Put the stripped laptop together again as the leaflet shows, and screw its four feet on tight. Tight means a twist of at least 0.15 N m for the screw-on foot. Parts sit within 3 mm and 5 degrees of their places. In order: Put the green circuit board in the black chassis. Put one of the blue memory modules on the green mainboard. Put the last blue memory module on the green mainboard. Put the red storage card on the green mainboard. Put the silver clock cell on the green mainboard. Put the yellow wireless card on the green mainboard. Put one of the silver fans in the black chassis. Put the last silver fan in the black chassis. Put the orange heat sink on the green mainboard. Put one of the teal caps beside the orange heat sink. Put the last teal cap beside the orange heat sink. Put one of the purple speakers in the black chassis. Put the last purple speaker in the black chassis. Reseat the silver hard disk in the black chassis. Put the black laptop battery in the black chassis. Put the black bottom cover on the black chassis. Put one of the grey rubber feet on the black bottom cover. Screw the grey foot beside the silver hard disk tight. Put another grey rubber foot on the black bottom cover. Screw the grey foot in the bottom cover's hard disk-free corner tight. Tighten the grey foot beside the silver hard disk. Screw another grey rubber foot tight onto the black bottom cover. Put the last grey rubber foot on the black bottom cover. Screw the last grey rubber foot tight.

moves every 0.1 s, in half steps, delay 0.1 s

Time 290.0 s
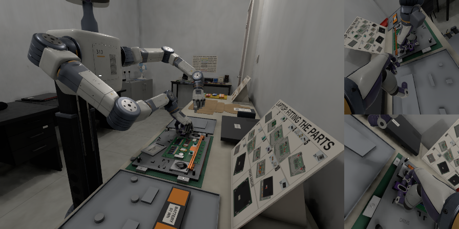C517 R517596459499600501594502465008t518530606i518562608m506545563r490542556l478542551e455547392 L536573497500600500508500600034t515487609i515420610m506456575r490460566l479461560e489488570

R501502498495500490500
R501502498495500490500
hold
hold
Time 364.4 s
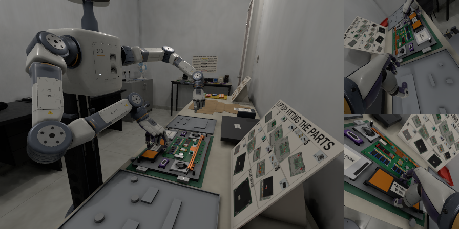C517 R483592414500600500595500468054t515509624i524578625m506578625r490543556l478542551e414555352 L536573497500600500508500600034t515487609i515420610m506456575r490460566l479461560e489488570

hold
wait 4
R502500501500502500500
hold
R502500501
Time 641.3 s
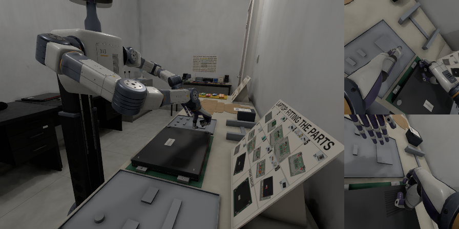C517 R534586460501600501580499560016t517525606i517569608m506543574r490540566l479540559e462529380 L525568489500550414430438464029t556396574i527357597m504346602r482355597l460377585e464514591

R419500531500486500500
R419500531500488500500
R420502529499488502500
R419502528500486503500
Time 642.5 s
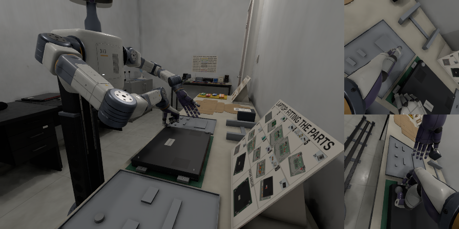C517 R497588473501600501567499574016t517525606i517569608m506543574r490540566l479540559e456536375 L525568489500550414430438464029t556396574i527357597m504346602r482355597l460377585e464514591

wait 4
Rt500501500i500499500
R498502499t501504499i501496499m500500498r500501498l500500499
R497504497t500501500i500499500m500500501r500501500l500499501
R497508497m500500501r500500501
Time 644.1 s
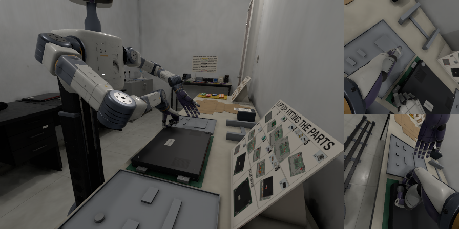C517 R496591473501600501567499574015t517526606i517568607m506543574r490540566l478539560e455538375 L525568489500550414430438464029t556396574i527357597m504346602r482355597l460377585e464514591

R498504499
R498504499
R500504500
hold
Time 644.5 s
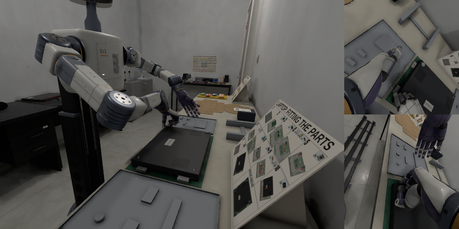C517 R496592473501600501567499574015t517526606i517568607m506543574r490540566l478539560e454538375 L525568489500550414430438464029t556396574i527357597m504346602r482355597l460377585e464514591

hold
Ri500497500
Ri500495500
R499500502
Ri500495500
Ri500495500
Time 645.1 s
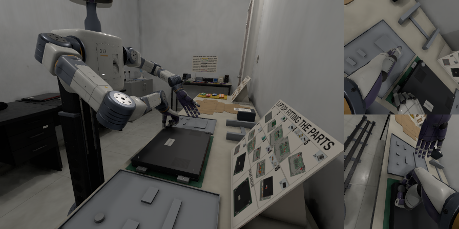C517 R496592473501600501567499574013t517526606i518564608m506543574r490540566l478539560e454538375 L525568489500550414430438464029t556396574i527357597m504346602r482355597l460377585e464514591

Ri500495500
Rt500502500i500499500
Rt501506498i501496497m500500498r500500498l500500498
Rt501510496i502492495m500500497r500500497l501500497
R500500500t501511496i502490494m500500497r500500497
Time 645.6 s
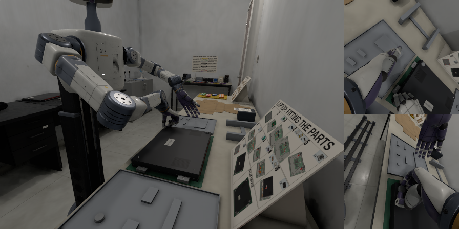C517 R496592473501600501567499574010t517527607i518562608m506543573r490540565l478539559e454538375 L525568489500550414430438464029t556396574i527357597m504346602r482355597l460377585e464514591

Rt501509496m500500497r500500497l501501497
Rm500500497r500500497
Rm500500497r500500497l500500498
Rm500500497r500500497l500500498
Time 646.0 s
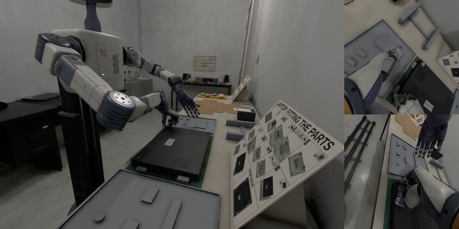C517 R496592473501600501567499575009t517528607i518562608m506543569r490540561l479540555e454538375 L525568489500550414430438464029t556396574i527357597m504346602r482355597l460377585e464514591

hold
Rm500500497r500501497l500501498
R502500501500504500500
R502500501500510500500
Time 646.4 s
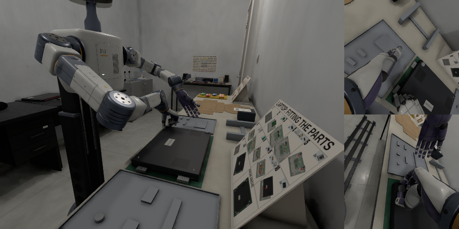C517 R496592473501600501567499574009t517528607i518562608m506543565r490541558l478541553e454538375 L525568489500550414430438464029t556396574i527357597m504346602r482355597l460377585e464514591

R502500501500512500500m500501498r500501499l500501498
R502500501503512500500
R502500501501512498500
R502500501500512500500m500501499r499501499
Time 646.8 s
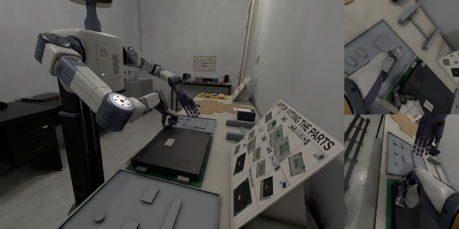C517 R496592472501600501573499568010t516528607i518562608m506544563r490542557l478542551e453540375 L525568489500550414430438464029t556396574i527357597m504346602r482355597l460377585e464514591

R502500501500512500500
R502500501500514500500
R502500501500514500500
R502500501500512500500
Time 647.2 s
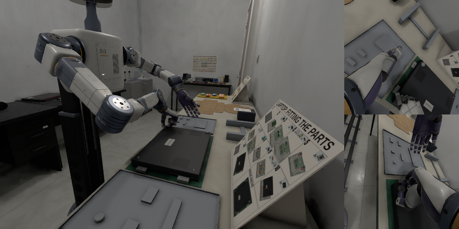C517 R496592472501600501579499561010t515529607i518562608m506545563r490542556l478542551e452543377 L525568489500550414430438464029t556396574i527357597m504346602r482355597l460377585e464514591

R502500501500512500500e500504506
R502502501500512500500
R502502501500512500500
R503502503500512500500
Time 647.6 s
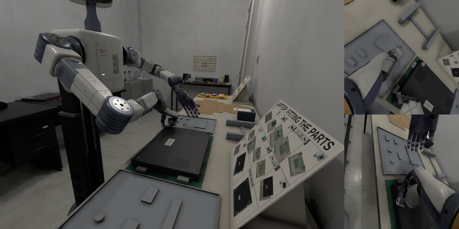C517 R496592472501600501584499554010t515529607i518562607m506545563r490542556l478542551e452544378 L524568489500550414430438464029t556396574i527357597m504346602r482355597l460377585e464514591

R503502503500512500500
R502502501500512500500
R502502501500512500500
R502502504500514500500t504509495i502490496
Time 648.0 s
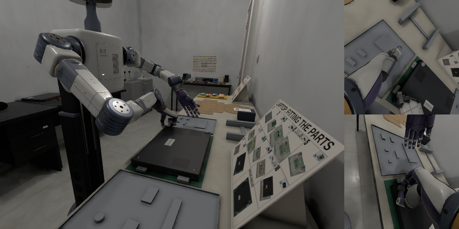C517 R496592472501600501588499547009t515529607i518562607m506545563r490542556l478542551e451545379 L525568489500550414430438464029t556396574i527357597m504346602r482355597l460377585e464514591

R502504504500514500500
R502504504500512500500
R502504504500508500500
hold
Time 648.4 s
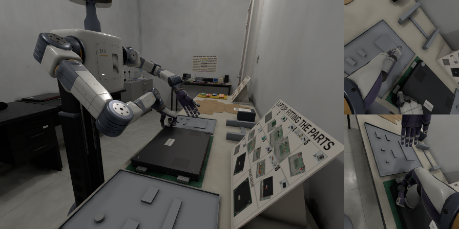C517 R496592472501600501592499540009t515529607i519561608m506545563r490542556l478542551e451547381 L524568489500551414430438464029t556396574i527357597m504346602r482355597l460377585e464514591

hold
R502504504500504500500
R500504503500508500500t506509494
R500504503500510503500
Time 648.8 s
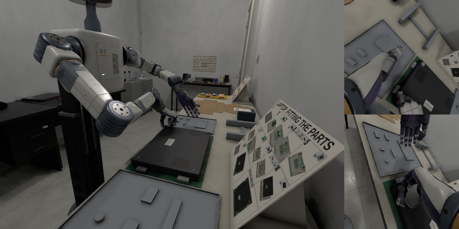C517 R496592472501600501593498537009t515529607i519561608m506545563r490542556l478542551e450548381 L524568489500550414430438464029t556396574i527357597m504346602r482355597l460377585e464514591

R502504501500512503500
R502504501500512500500
R500504500500510500500
hold
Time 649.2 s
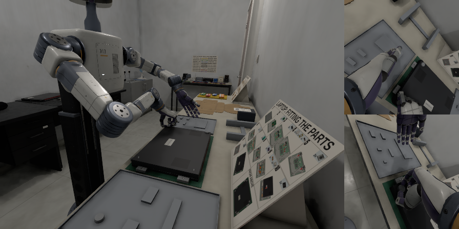C517 R496592472501600502595498531009t517529607i519562608m506545563r490542556l478542551e450549383 L524568489500550414430438464029t556396574i527357597m504346602r482355597l460377585e464514591

hold
R501502498499506502500
R501502498499510502500
R501502498499512502500
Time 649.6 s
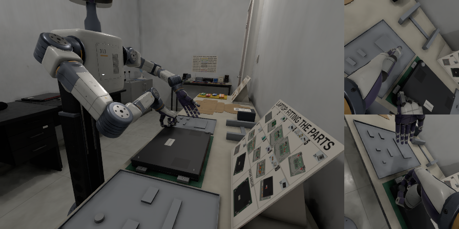C517 R496591472501600501596499527009t517529607i519562608m506545563r490542556l478542551e450550384 L525568489500550414430438464029t556396574i527357597m504346602r482355597l460377585e464514591

R501502498500512500500e504500508
R503502497500510500500
R503502497499510502500
R503502497499508502500
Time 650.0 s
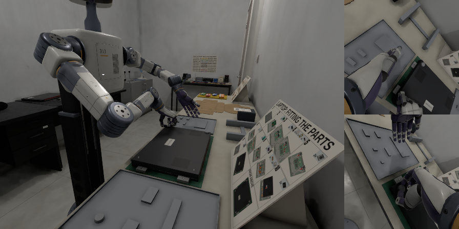C517 R496591472501600501598499521009t517529607i519562609m506545563r490542556l478542551e450550385 L524568489500550414430438464029t556396574i527357597m504346602r482355597l460377585e464514591

hold
hold
R500500500500500500500
hold
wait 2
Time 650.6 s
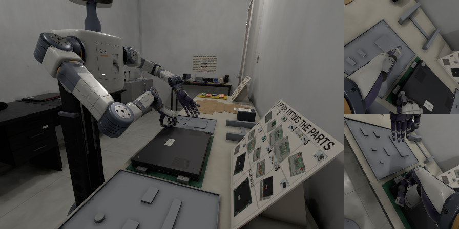C517 R496591472501600501598499521009t517529607i519562609m506545563r490542556l478542551e450550385 L525568489500550414430438464029t556396574i527357597m504346602r482355597l460377585e464514591

Rt502505497i500494497
Rt500501500i500499500
Rt500498500i500502500
Rt500495501i500504500
Rt499493501i499508499m500499502r500499501l500499501
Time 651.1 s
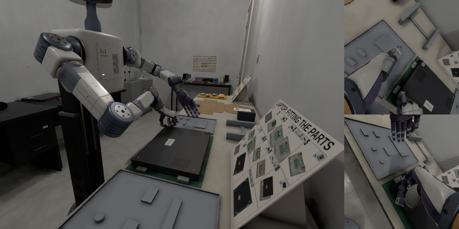C517 R496591472501600501598499520012t517527607i519564609m506545563r490542556l478542551e450550385 L525568489500550414430438464029t556396574i527357597m504346602r482355597l460377585e464514591

Rt500496499i499506499m500499505r501497503
R500500500t500500499i498503499m500500506r500499506l501498505
Ri499500500m500500506r500499505l501499504
Rm500500506l501498504
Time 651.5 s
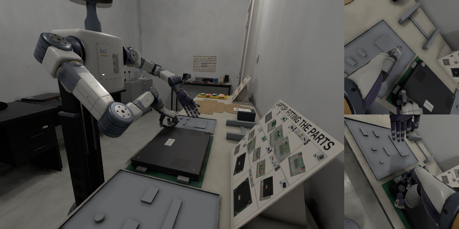C517 R496591472501600501598499520018t517524607i517570608m506544569r490540561l479540555e450550385 L525568489500550414430438464029t556396574i527357597m504346602r482355597l460377585e464514591

Rm500499505r500500502l501499503
Rr500500502
Rr500500502l500500502
Rr500500502
R500492497r500500502l500500501
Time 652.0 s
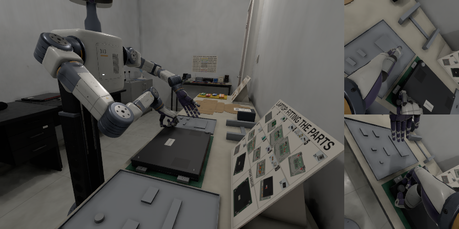C517 R496591472501600501598499520017t517525607i517570608m506543574r490540565l479539558e450550385 L525568489500550414430438464029t556396574i527357597m504346602r482355597l460377585e464514591

R499474492l500500501
R495462478
R485464453
R476474430
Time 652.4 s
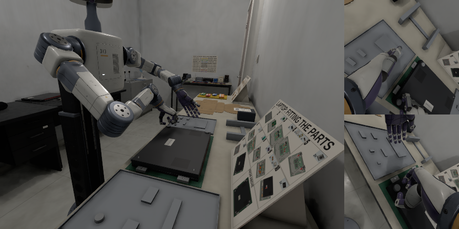C517 R495585467501600501598499520017t517525607i517570608m506543574r490540566l479539559e449548380 L525568489500550414430438464029t556396574i527357597m504346602r482355597l460377585e464514591

R472490416500498500500e463482416
R470500409500496500500
R469502406
R469502406499496502500t500499500
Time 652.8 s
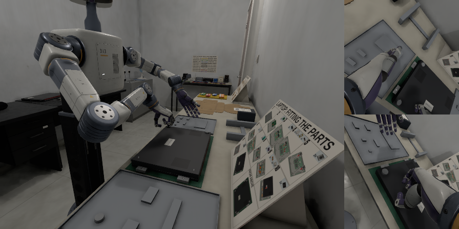C517 R489584448501600501598499522017t517525607i517570608m506543574r490540566l479539559e440545362 L525568489500550414430438464029t556396574i527357597m504346602r482355597l460377585e464514591

R475502408e436468417
R477502407500496500500
R475504406
R469504403500498500500i499501500
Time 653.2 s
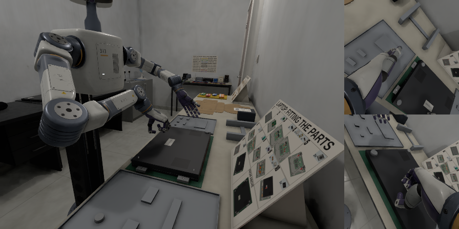C517 R483584428501600501597499524017t516524607i517570608m506543574r490540566l479539559e424538345 L525568489500550414430438464029t556396574i527357597m504346602r482355597l460377585e464514591

R469502403500498500500e413446432
R469500406500496500500
R468500410
R469500413500498500500t500499500
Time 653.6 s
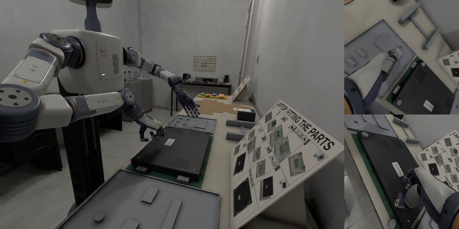C517 R477584408502600501596498526018t516524607i517570608m506543574r490540566l479539559e405526332 L525568489500550414430438464029t556396574i527357597m504346602r482355597l460377585e464514591

R469504413500496500500
R470506409
R472506406500498500500
R475502406500498500500i500501500
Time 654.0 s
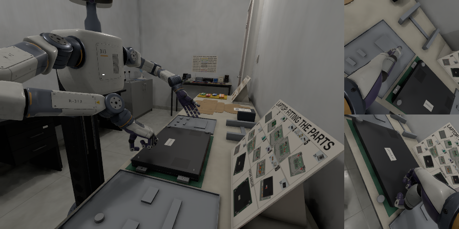C517 R471585389502600501596498528019t517523607i517571608m506543574r490540566l479539559e387514327 L525568489500550414430438464029t556396574i527357597m504346602r482355597l460377585e464514591

R476498404500496500500
R474498404
R469498406500498500500
R465500408500496500500t500499500
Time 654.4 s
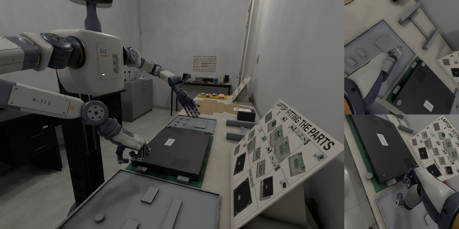C517 R465585369502600501595498530019t517523607i517571608m506543574r490540566l479539559e374503327 L525568489500550414430438464029t556396574i527357597m504346602r482355597l460377585e464514591

R464502407
R465502405500498500500
R469502406500496500500
R474502410
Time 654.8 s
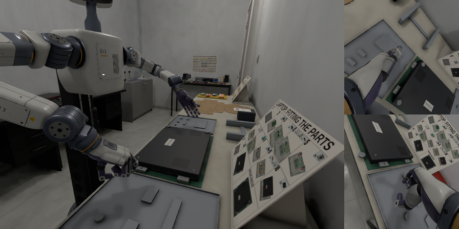C517 R458585348502600501595498532020t517522607i517571608m506543574r490540566l479539559e364496329 L525568489500550414430438464029t556396574i527357597m504346602r482355597l460377585e464514591

R475506416500496500500
R475518424
R481536439
R488548458
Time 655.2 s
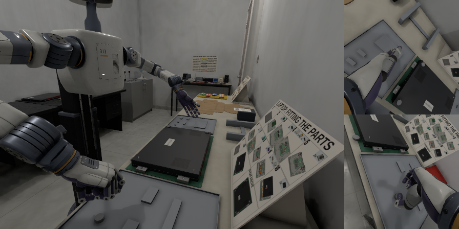C517 R453589333502600501594498534020t517522607i517571608m506543574r490540566l479539559e363496329 L525568489500550414430438464029t556396574i527357597m504346602r482355597l460377585e464514591

R495546478
R498534493
R500516500
hold
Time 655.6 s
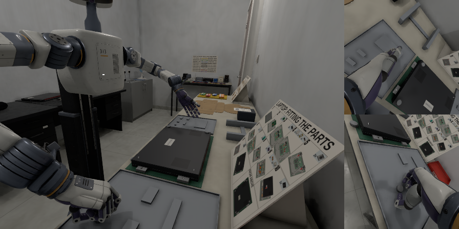C517 R453596330502600501594498534020t517522607i517571608m506543574r490540566l479539559e366498328 L525568489500550414430438464029t556396574i527357597m504346602r482355597l460377585e464515591

hold
hold
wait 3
R501502498
R504506498500498500500
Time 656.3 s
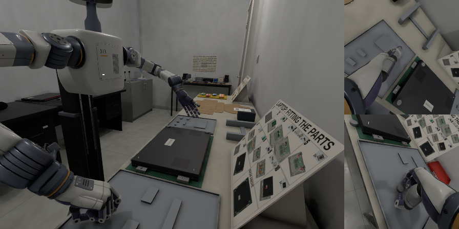C517 R453596329502600501594498534020t517522607i517571608m506543574r490540566l479539559e366499328 L525568489500550414430438464029t556396574i527357597m504346602r482355597l460377585e464515591

R507508498
R506510500
R503510500
R500510500
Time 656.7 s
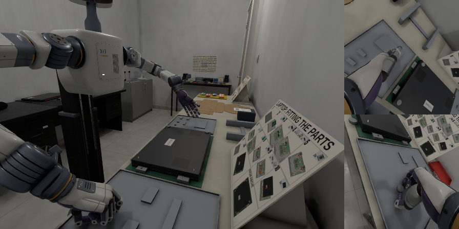C517 R454598329502600501594498535020t517522607i517571608m506543574r490540566l479539559e368500328 L525568489500550414430438464029t556396574i527357597m504346602r482355597l460377585e464515591

R500508500
hold
hold
Rt501505500i501495500
R500502500
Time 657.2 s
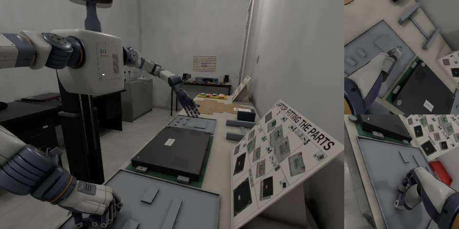C517 R454599329502600501594498535019t517523607i517570608m506543574r490540566l479539559e368500328 L525568489500550414430438464029t556396574i527357597m504346602r482355597l460377585e464514591

Ri501495500
Rt500502500i500495500
Ri500495500
Rt500502500i500495500
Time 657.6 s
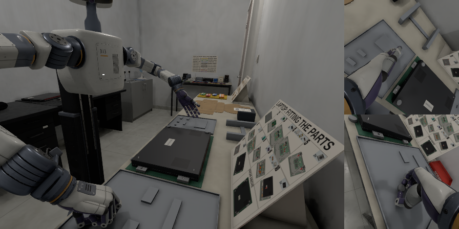C517 R454599329502600501594498535011t517527607i518563608m506543574r490540566l479539559e368500328 L525568489500550414430438464029t556396574i527357597m504346602r482355597l460377585e464514591

Rt500499500i500499500
Rt500501499i500498499m500500499r500500499
R499502502t500504498i501496498m500500497r500500497l501501498
R500500503
Rt501505499i501494498m500500497r500500497l501500497
Rm500500497r500500497l500500497
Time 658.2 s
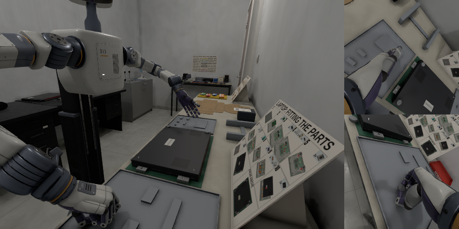C517 R454599330502600501594498535009t517529606i518562608m506543571r490540563l479539557e368500328 L525568489500550414430438464029t556396574i527357597m504346602r482355597l460377585e464515591

Rm500500497
Rt500504498m500500497r500500497l500500498
Rm500500497r500501497l500501498
hold
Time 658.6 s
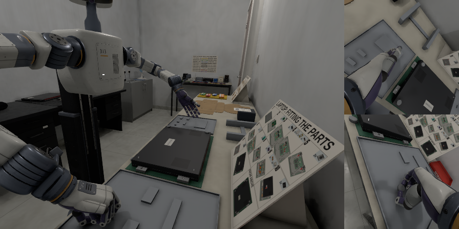C517 R454599330502600501594498535008t518530606i518562608m507544567r490540559l479540554e368500328 L525568489500550414430438464029t556396574i527357597m504346602r482355597l460377585e464514591

Rm500500497r500501498l500501498
hold
hold
R500498500m500501499r500501498l500501499
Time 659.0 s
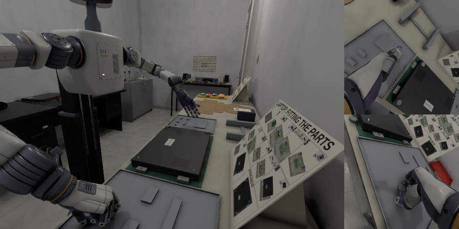C517 R454599330502600501594498535008t518530606i518563608m507544564r490541558l479541552e368500328 L525568489500550414430438464029t556396574i527357597m504346602r482355597l460377585e464514591

R502496501
R502490501
R500484500m500501499r499502499
R503472503
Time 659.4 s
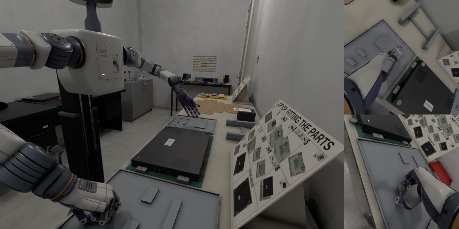C517 R454597330502600501594498535009t518530606i518563608m507545563r490542556l478542551e367499328 L525568489500550414430438464029t556396574i527357597m504346602r482355597l460377585e464514591

R509460508
R521446515
R530438523500498500500
R545456533500496500500
